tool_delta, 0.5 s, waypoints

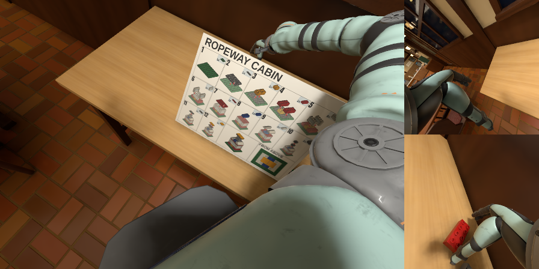R 284 530 612, 0 100 0, -11 0 99, 81, tips 12 -10 103, 18 89 104, 4 90 105. L -189 98 250, 0 100 0, 49 0 -87, 81, tips 13 10 103, 18 -89 104, 3 -90 105. Base. Head -30 55. Camera 1276, 9 90 42, 99 -10 0

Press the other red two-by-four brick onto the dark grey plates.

R499500504500500500500t500500500i500500500m500500500 L500501499500500500500 B500500500 E501500
